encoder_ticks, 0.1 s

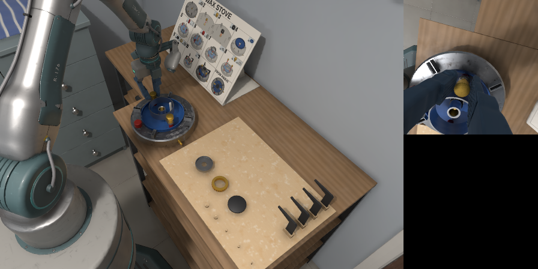R joints -28 44 103 0 33 128, 516 255 96, 0 0 -100, 98 -19 0, 23. Torso joints 247. Camera 70 -460 893, 43 45 -78, 72 -69 -1
1734,2546,3224,2050,2422,3510,23,247

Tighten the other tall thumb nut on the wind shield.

1735,2545,3224,2050,2424,3537,14,247
